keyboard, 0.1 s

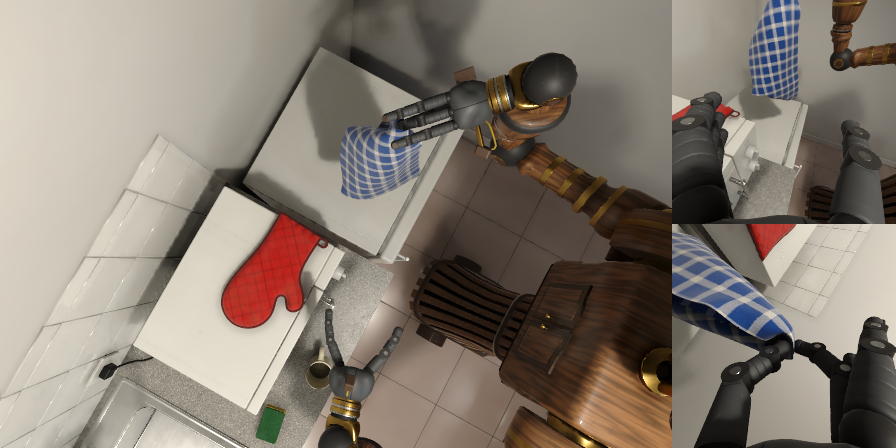R 133 740 248, -84 52 -12, -43 -80 -41, 0, tips 0 -2 143, 23 89 140, 0 16 145, -23 78 145. L 57 888 -140, 22 27 94, 97 -5 -22, 126, tips 0 76 145, 23 -74 147, 0 -74 147, -23 -74 147. Camera 1385, 0 100 8, 100 0 0

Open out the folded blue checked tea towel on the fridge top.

R> a4 r16 s7 i6 q6 j2 x1
